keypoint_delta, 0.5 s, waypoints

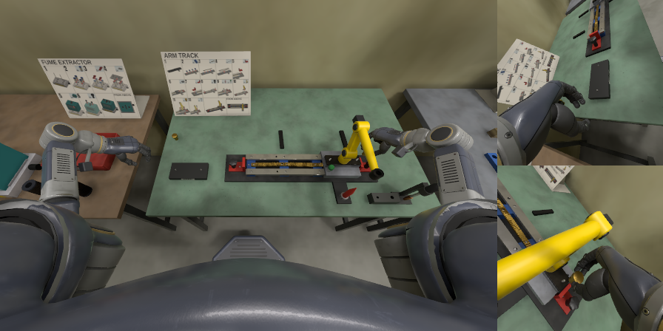R 471 586 378, 1 100 1, -38 0 93, 18, tips 15 30 124, 23 63 125, 6 63 125, -10 43 56, -22 41 51. L -429 612 346, -1 100 0, -86 -1 -50, 32, tips 15 -23 125, 23 -70 125, 6 -70 126, -10 -40 66, -21 -39 59. Base. Head 0 62. Camera 746, 0 88 47, 100 0 0

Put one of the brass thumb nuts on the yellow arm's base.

R498526500495500513505500487t502524491i499487496m501489495r500500500l501499501 L500500500495501498504501502t500500500i500500500m500500500r500500500l500500500 B500500500 E503496
